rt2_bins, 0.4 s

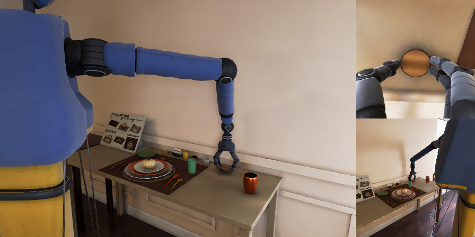R 517 -895 42, 1 0 -100, 58 81 1, 71, tips 0 -48 176, 15 46 178, -15 46 178. Base. Camera -981 -546 676, 98 -3 -21, -3 -100 0

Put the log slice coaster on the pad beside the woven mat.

0 159 194 130 128 126 128 161 128 128 128 128 128 128 128 128 128 128 128 128
